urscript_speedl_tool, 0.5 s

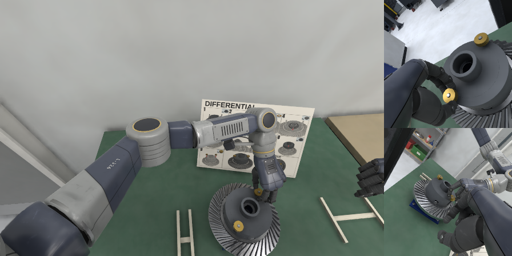R 463 477 189, -33 94 -3, -94 -33 -12, 5, tips 15 32 124, 16 61 125, 7 43 74, -10 41 66, -21 39 60. L 208 553 232, 1 100 -1, -30 1 95, 18, tips 14 -35 122, 25 -67 126, 7 -69 126, -10 -41 59, -21 -40 53. Base. Camera 704, 0 74 67, 100 1 0

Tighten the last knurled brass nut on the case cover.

speedl(in_tool([-0.001, 0.001, 0.000, 0.00, 0.00, 0.00]), a=5) # right
rq_move(241) # right
set_thumb([0.000, 0.000, 0.000]) # right
set_index([0.000, 0.000, 0.000]) # right
set_middle([0.000, 0.000, 0.000]) # right
set_ring([0.000, 0.000, 0.000]) # right
set_little([0.000, 0.000, 0.000]) # right
speedl(in_tool([-0.008, -0.022, 0.000, 0.00, 0.00, -0.01]), a=5) # left
rq_move(240) # left
set_thumb([-0.009, 0.053, 0.024]) # left
set_index([0.010, -0.047, 0.017]) # left
set_middle([0.003, -0.047, 0.020]) # left
set_ring([0.000, 0.000, 0.000]) # left
set_little([-0.001, 0.001, 0.000]) # left
set_base([0.000, 0.000, 0.002])
